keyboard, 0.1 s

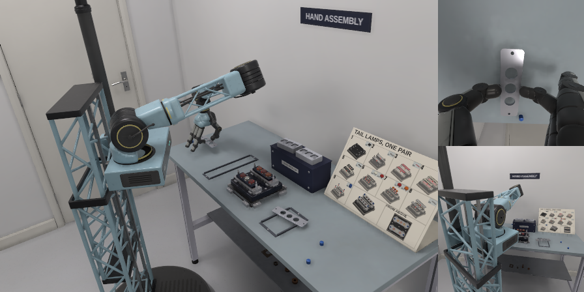R -149 891 1800, 0 100 0, -87 0 -50, 32, tips 0 -30 158, 30 107 171, 0 25 160, -30 109 169. Base. Camera 936, -5 46 89, 99 10 0

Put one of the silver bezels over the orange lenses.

> d3 r3 s5 x15 middle 0 1 0
